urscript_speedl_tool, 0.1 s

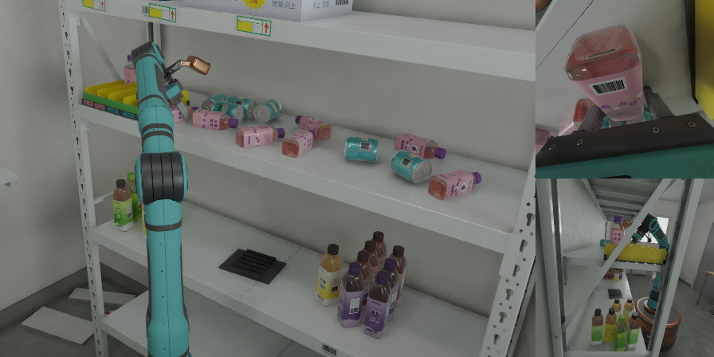R -262 513 1690, 43 86 26, -53 0 85, 64. Base. Camera 1043, 2 40 92, 100 -5 0

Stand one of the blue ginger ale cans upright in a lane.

speedl(in_tool([0.005, -0.002, -0.043, 0.00, 0.00, 0.00]), a=5)
rq_move(107)
set_base([0.000, 0.000, 0.00])
